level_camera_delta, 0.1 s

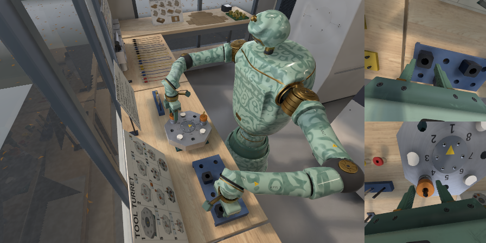R -67 698 709, 0 100 -1, 46 -1 -89, 53. L 136 719 230, 0 100 0, -28 0 96, 48. Base. Camera 1621, -2 73 69, 100 3 0

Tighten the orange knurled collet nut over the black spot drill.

R499501502501440501500 L500500500 B500500500
